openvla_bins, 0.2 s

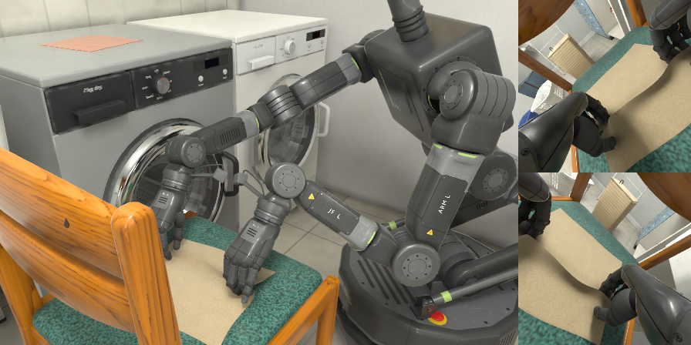R -198 173 920, -1 89 45, -44 40 -80, 22, tips 15 23 125, 22 59 126, 4 60 125, -12 55 122, -28 60 109. L -32 219 833, -1 89 45, 65 -34 68, 29, tips 14 -18 124, 21 -62 125, 4 -61 125, -12 -55 122, -28 -90 109. Camera 1065, 1 -89 -46

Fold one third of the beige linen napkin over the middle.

128 128 128 128 128 128 26 128 131 128 127 125 128 128 126 128 128 125 128 128 125 128 128 128 128 128 128 128 49 129 127 128 128 131 128 128 130 128 128 131 128 128 128 128
